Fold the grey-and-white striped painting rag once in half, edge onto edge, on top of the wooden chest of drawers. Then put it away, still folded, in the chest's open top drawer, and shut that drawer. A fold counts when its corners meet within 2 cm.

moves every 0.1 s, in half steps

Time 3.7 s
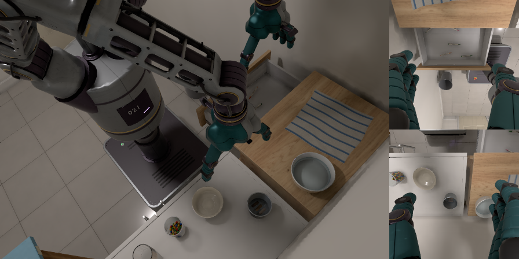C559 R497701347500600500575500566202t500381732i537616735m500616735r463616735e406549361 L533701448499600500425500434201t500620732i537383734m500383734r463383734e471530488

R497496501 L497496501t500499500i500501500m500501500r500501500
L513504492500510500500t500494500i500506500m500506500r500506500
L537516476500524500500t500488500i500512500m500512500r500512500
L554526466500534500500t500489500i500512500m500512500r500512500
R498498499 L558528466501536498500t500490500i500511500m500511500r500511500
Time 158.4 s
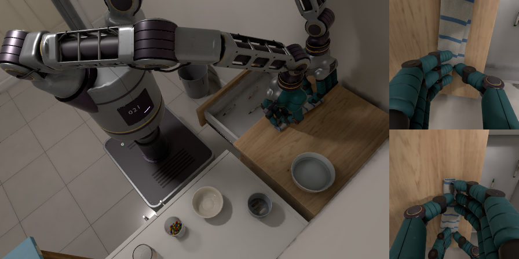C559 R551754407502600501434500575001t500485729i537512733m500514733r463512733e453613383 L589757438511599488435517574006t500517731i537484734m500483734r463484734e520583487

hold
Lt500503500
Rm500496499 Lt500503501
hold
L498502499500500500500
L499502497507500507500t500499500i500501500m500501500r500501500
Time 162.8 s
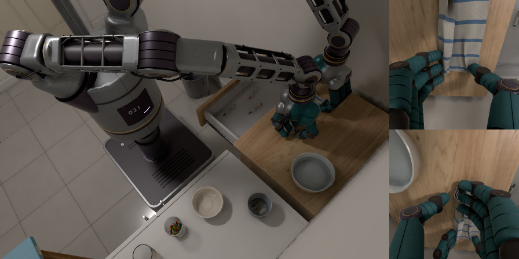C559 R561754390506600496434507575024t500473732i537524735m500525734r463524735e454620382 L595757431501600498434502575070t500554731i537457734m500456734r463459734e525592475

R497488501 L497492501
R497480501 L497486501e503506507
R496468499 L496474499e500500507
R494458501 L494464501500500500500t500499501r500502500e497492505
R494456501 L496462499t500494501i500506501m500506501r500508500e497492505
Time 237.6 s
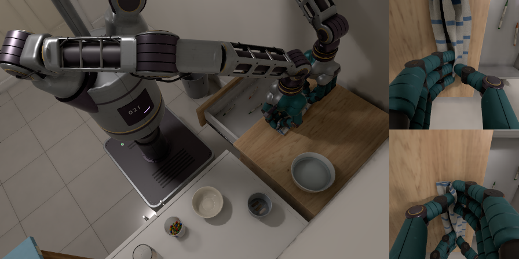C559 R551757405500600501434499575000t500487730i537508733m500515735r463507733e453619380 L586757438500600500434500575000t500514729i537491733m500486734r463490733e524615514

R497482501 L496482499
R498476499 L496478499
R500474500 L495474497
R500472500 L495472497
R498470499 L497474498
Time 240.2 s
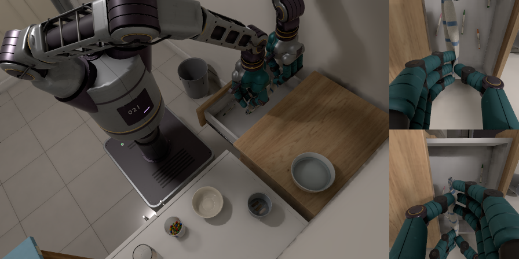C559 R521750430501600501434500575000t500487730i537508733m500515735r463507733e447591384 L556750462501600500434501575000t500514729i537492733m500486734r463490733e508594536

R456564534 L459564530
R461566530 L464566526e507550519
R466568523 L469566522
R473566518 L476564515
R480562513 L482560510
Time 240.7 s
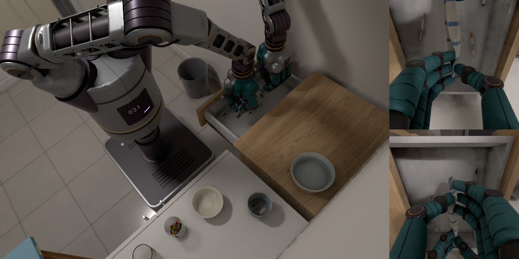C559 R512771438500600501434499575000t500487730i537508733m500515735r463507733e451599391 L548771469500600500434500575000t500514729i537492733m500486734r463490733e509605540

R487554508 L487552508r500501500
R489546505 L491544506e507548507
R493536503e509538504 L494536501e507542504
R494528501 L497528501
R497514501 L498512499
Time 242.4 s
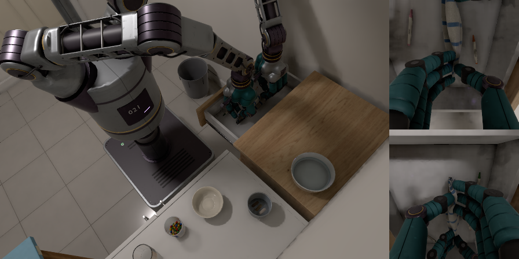C559 R510786439500600501434499575000t500487730i537508733m500515735r463507733e455612394 L547786469500600500434500575000t500514729i537492733m500486734r463491733e513618539

R497508501 L505502492
R498508499 L507504490
R499504497 L504504493
R498500499
hold
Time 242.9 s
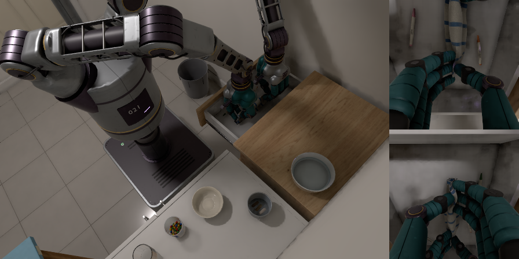C559 R511789439500600501434499575000t500487730i537508733m500515735r463507733e455614394 L548788468500600500434500575000t500514729i537492733m500486734r463491733e514620537

hold
hold
R501496491 L500496493
R504496483 L502496487e504516498
R506496480 L502496482e505518496
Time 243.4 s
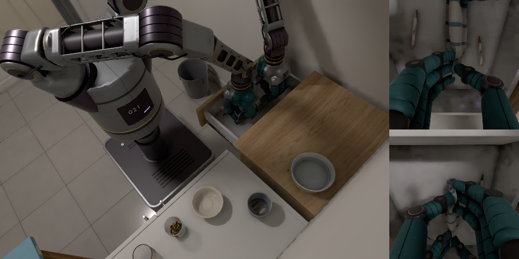C559 R511789438500600501434499575000t500487730i537508733m500515735r463507733e455614393 L548788467500600500434500575000t500514729i537492733m500486734r463491733e515621537

R505496482 L504498483e508514488
R504498483 L504500483
R504498486 L503500488
hold
L497496498
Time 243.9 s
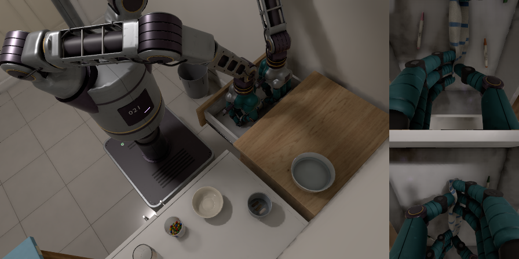C559 R513789433500600502434499575000t500487730i537508733m500515735r463507733e455615390 L550788463500600500434500575000t500514729i537492733m500486734r463491733e516623535

hold
hold
R498496499
L498496499
R503498495 L503498495
R508500491 L508500491
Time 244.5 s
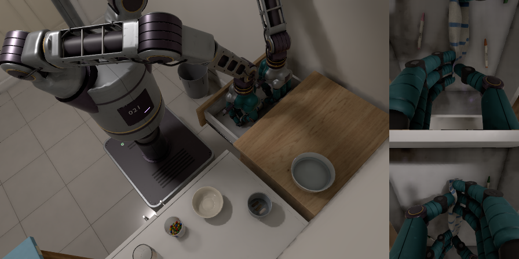C559 R513789433500600501434499575000t500487730i537508733m500515735r463507733e455615390 L550788462500600500434500575000t500514729i537492733m500486734r463491733e516623534

R509504489 L509504489
R508506491 L510506492
R506508494 L506508494
R505510496 L503510495
R501508498 L501510498
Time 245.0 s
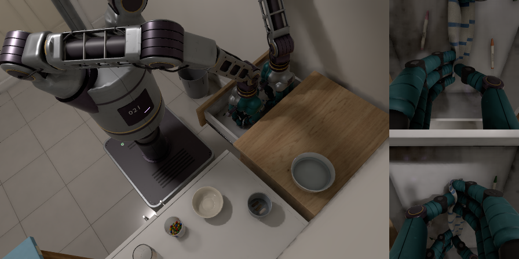C559 R516792431500600501434499575000t500487730i537508733m500515735r463507733e455619389 L553791460500600500434500575000t500514729i537492733m500486734r463491733e518626532

R498506499 L500506500
R498502499499500497500 L497500501
R497498501
L497496501
hold
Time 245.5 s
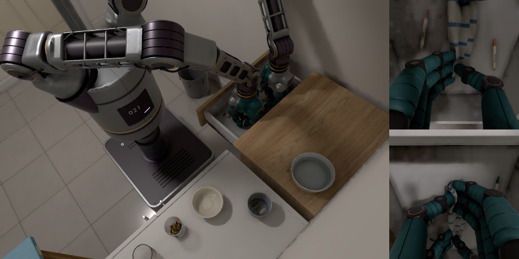C559 R516793431501600501434499575000t500487730i537508733m500515735r463507733e455620389 L553793460500600500434500575000t500514729i537492733m500486734r463491733e518627532

hold
R495494504 L495494504
R490490508 L490492508
R488490511 L488494511e494506513
R487492513 L487494513
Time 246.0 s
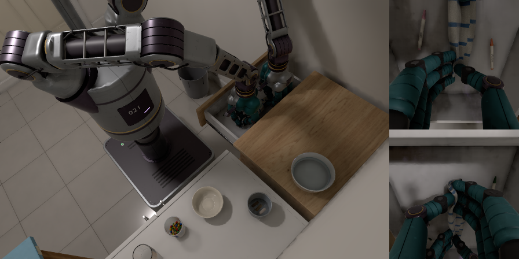C559 R515792432501600501434499575000t500487730i537508733m500515735r463507733e455618390 L552792461500600500434500575000t500514729i537492733m500486734r463491733e517627533

R487496516 L486496515
R483498515 L485498516
R483496515 L485496516
R487494513 L487494513
R492496509 L491496506
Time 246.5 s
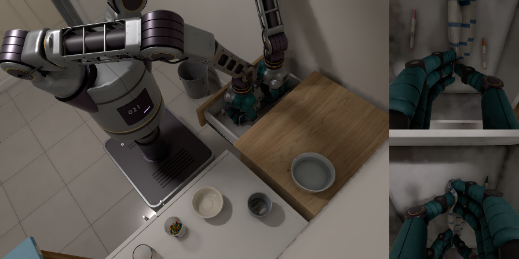C559 R512792436501600501434500575000t500487730i537508733m500515735r463507733e456616394 L549792465500600500434500575000t500514729i537492733m500486734r463491733e516625536

hold
hold
R498496499502500501500 L497496501
hold
hold
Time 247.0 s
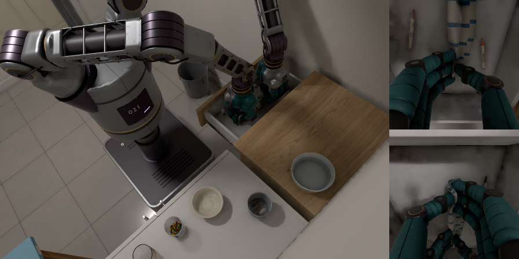C559 R511792436500600502434499575000t500487730i537508733m500515735r463507733e456616393 L548792466500600500434500575000t500514729i537492733m500486734r463491733e515625536

hold
R498484499 L498482499
R498470499 L498468499
R501458496 L499458497e495480504
R502458494 L502456497e495480504
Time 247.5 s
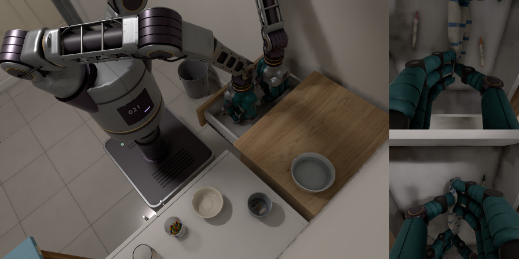C559 R511787436501600502434499575000t500487730i537508733m500515735r463507733e455612392 L548787465501600500434500575000t500514729i537492733m500486734r463491733e515620537

R510460485 L507458490e499484497
R516466479 L515464481
R523478472 L518478476
R525490469 L520490473
R524498470 L519496474
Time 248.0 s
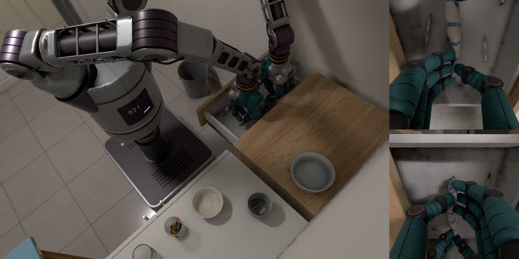C559 R517780430500600502434499575000t500487730i537508733m500516735r463506732e453610386 L553780461500600500434500575000t500514729i537492733m500486734r463491733e516617534

R520498473m500491497 L516496479
R519498474500500500500t500505498i500499500m500489497r500499500 L513496484t500493498m500506498
R517496478t500504498m500487496
R516494479t500504498i500498500m500486496r500498500 L510494485i500501500
R514494478t500504498m500484495r500498500 Lr500501500
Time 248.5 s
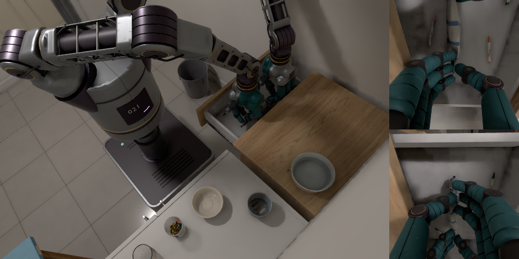C559 R518781429503600499434502575000t500493730i537507733m500520737r463506733e453610389 L554781459501600499434502575000t500516731i537492733m500488735r463492732e516618533

Ri500498500r500498500 Lt500491497i500501500m500506497
Rt500504498i500498500m500482495r500498500 L509494487i500501500
Ri500498500r500497500 Li500501500
Rt500504497m500481494 L507494490t500490496i500501500
Rt500505497i500498500m500480494
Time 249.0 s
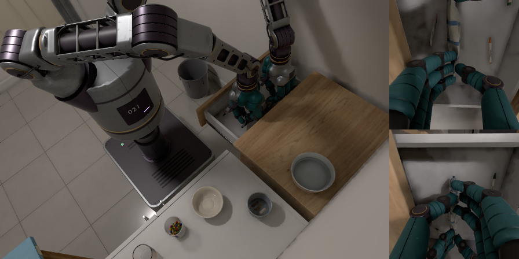C559 R518781429503600498434503575000t500494730i537505733m500521738r463503733e454609389 L554781459502600498434503575000t500516731i537494733m500488736r463493732e516618534

Ri500498500r500497499
L508494488
Rt500506496i500498499m500479493
hold
R510496485 L507494490
R501496496i500499500 L498494499
R489496510 L488494511e500502500
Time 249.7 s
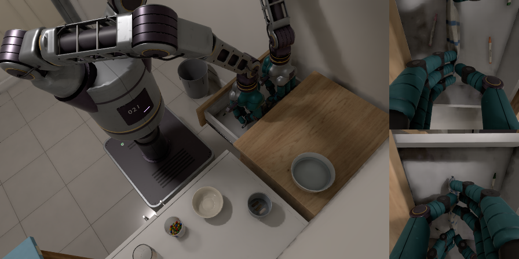C559 R518781429503600499434503575000t500493731i537502732m500520739r463502733e453609389 L554781459502600498434503575000t500516731i537494733m500488736r463493732e516617534

R481496518 L483494518e496504509
R477496521 L481494521m500508497e495504511
R485496516 L487494513e499500502
R490498508 L491498511
R496496502
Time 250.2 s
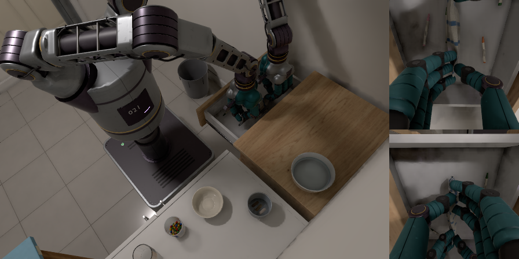C559 R515781432501600501434500575000t500491731i537502732m500519739r463501733e453609389 L551780462501600500434501575000t500514731i537494733m500486736r463493732e515616535

hold
L498496496
hold
L498496499
R498496499
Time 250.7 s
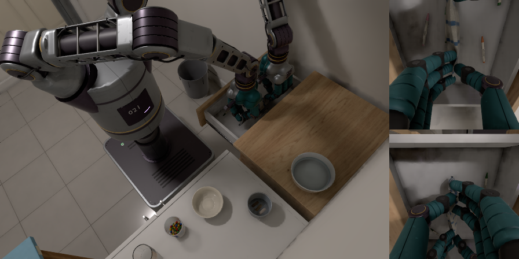C559 R515781432500600502434499575000t500491731i537502732m500519739r463501733e453609388 L551780463500600500434500575000t500514731i537494733m500486736r463493732e515616535

hold
hold
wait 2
R501496496491500492500 L499496497491500492500
R503496492484500485500 L502494494484500485500
R504494493479500481500 L502494494479500481500e470506550
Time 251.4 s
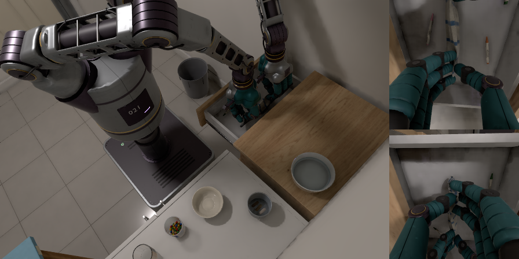C559 R516781431507600495434509575000t500491731i537502732m500519739r463501733e454605395 L552780461507599493435510575000t500514731i537494733m500486736r463493732e513615539

R507496490479500481500 L504496491479500481500
R509498489479500484500 L505500492479500484500
R507500490483500486500 L504502491483502486500
R503496495488500490500 L501500496489502491500
R499494497
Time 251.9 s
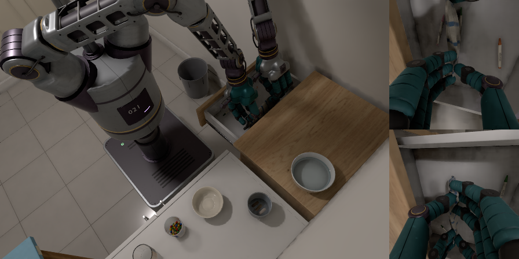C559 R518782428518597482436526573000t500491731i537502732m500519739r463501732e453599420 L554781459518596480437527573000t500514730i537494733m500486736r463493732e506619549

L498496499
hold
hold
R497496501
R496496502 L497494501
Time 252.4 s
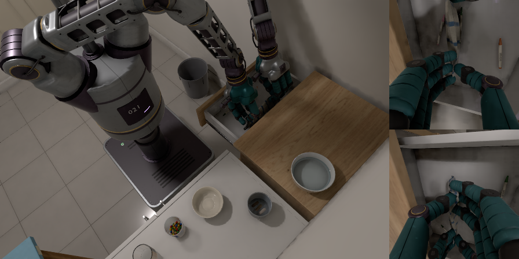C559 R518781428519596481436527572000t500491731i537502732m500519739r463501732e453599421 L554781459518596479437528573000t500514730i537494733m500486736r463493732e506619550

Le498512503
R497494501 L497496501
hold
hold
hold
